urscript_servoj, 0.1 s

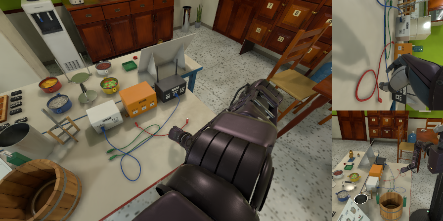R joints -18 77 -52 121 145 64 -110, 273 -383 50, 18 -62 -77, 96 28 0, 18, tips 13 18 105, 13 60 105, 6 37 62, -8 34 55, -18 33 50. Torso joints 751. Base. Head -52 51. Camera 96 -63 687, 39 -50 -78, -79 -61 0
servoj([-0.3075, 1.3462, -0.9067, 2.1145, 2.5336, 1.1115, -1.9155])
rq_move(197)
set_thumb([0.013, 0.018, 0.105])
set_index([0.013, 0.060, 0.105])
set_middle([0.006, 0.037, 0.062])
set_ring([-0.008, 0.034, 0.055])
set_little([-0.018, 0.033, 0.050])
set_torso([0.751])
set_base([0.000, 0.000, 0.0000])
set_head([-0.9121, 0.8871])

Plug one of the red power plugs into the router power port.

servoj([-0.3386, 1.4336, -0.9098, 2.0945, 2.4670, 1.0496, -1.8230])
rq_move(196)
set_thumb([0.013, 0.017, 0.105])
set_index([0.012, 0.060, 0.105])
set_ring([-0.008, 0.034, 0.056])
set_little([-0.017, 0.033, 0.050])
set_base([0.000, 0.000, 0.0005])
set_head([-0.9108, 0.8870])
